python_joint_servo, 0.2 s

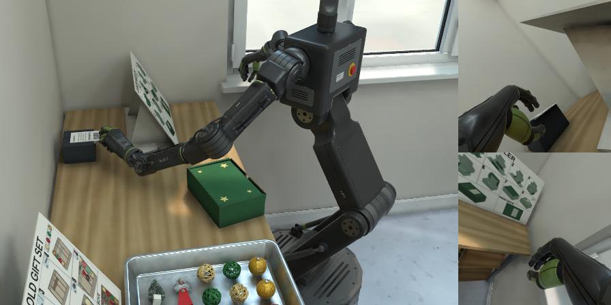R joints 30 40 -35 133 32 -85 34, 431 -135 953, 13 5 -99, 92 36 14, 6, tips 14 36 125, 21 57 125, 4 58 125, -13 58 122, -28 60 110. L joints 14 59 -36 60 52 41 16, 561 530 880, 88 -2 -47, -47 2 -88, 35, tips 15 -22 124, 23 -72 125, 6 -72 125, -10 -40 66, -21 -39 60. Torso joints 441. Base. Camera -762 1539 1791, 52 -69 -51, -79 -62 2
right.servo_j([0.515, 0.699, -0.605, 2.316, 0.562, -1.476, 0.591])
right.gripper.move(0.006)
right.move_thumb(0.014, 0.036, 0.125)
right.move_index(0.021, 0.057, 0.125)
right.move_middle(0.004, 0.058, 0.125)
right.move_ring(-0.013, 0.058, 0.122)
right.move_little(-0.028, 0.060, 0.110)
left.servo_j([0.246, 1.027, -0.629, 1.050, 0.900, 0.717, 0.280])
left.gripper.move(0.035)
left.move_thumb(0.015, -0.022, 0.124)
left.move_index(0.023, -0.072, 0.125)
left.move_middle(0.006, -0.072, 0.125)
left.move_ring(-0.010, -0.040, 0.066)
left.move_little(-0.021, -0.039, 0.060)
torso.move(0.441)
base.move(0.000, 0.000, 0.000)

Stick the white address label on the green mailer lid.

right.move_thumb(0.015, 0.036, 0.125)
right.move_index(0.021, 0.058, 0.126)
right.move_middle(0.004, 0.057, 0.125)
left.servo_j([0.264, 1.017, -0.637, 1.035, 0.889, 0.714, 0.288])
left.move_thumb(0.015, -0.021, 0.124)
left.move_little(-0.021, -0.039, 0.059)
base.move(0.000, 0.000, -0.001)
